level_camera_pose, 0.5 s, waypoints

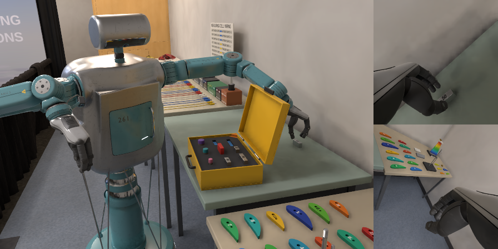R -297 365 764, 0 100 0, 67 0 -74, 16, tips 15 31 125, 22 62 126, 4 62 125. L 450 498 1243, 0 100 0, -97 0 -23, 32, tips 15 -23 124, 21 -70 126, 4 -70 125. Base. Camera 1347, -1 33 95, 100 5 0
R426591441500600500567500426016t500500500i500500500m500500500 L612625561500600500403500477032t500500500i500500500m500500500 B500500500

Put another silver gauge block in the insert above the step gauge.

Rt499500500 L612630561500600500403500477022t500495500i500507500m500505500
